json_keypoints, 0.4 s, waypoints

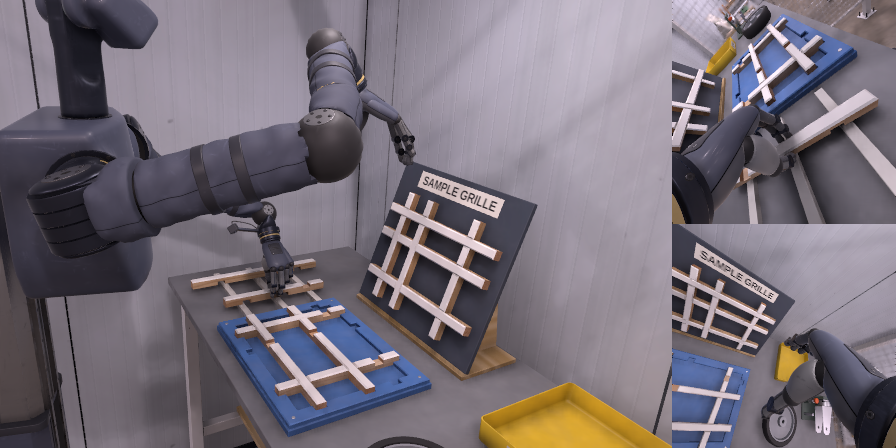R 554 11 492, 0 0 -100, 100 0 0, 96, tips 15 -12 123, 21 106 124, 4 106 125, -13 107 122, -28 104 102. L 421 442 19, 0 0 -100, -24 97 0, 21, tips 15 -29 124, 24 -64 126, 6 -64 126, -10 -40 66, -21 -39 60. Camera 209 -969 712, 25 91 -33, 97 -26 3
{"right": {"points": [554.0, 11.2, 612.1, 496.0, 11.1, 492.1, 612.0, 11.2, 492.1], "thumb": [14.9, -12.0, 123.1], "index": [21.1, 105.6, 124.2], "middle": [3.9, 106.3, 125.3], "ring": [-12.6, 106.7, 121.6], "little": [-28.2, 104.3, 102.2]}, "left": {"points": [421.6, 441.5, 138.6, 416.2, 461.5, 18.7, 425.9, 421.9, 18.5], "thumb": [15.1, -28.5, 124.3], "index": [24.1, -64.3, 125.6], "middle": [6.4, -64.3, 125.8], "ring": [-9.8, -40.4, 66.1], "little": [-21.1, -38.9, 59.7]}}

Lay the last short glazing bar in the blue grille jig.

{"right": {"points": [553.9, 10.8, 612.1, 496.0, 10.8, 492.0, 612.0, 10.8, 492.1]}, "left": {"points": [421.7, 441.5, 135.4, 418.6, 452.7, 15.4, 423.9, 431.1, 15.3], "thumb": [17.0, -51.2, 116.6], "index": [22.3, -52.9, 121.9], "middle": [5.5, -53.1, 121.1], "ring": [-9.8, -40.4, 63.2], "little": [-21.1, -38.9, 56.7]}}
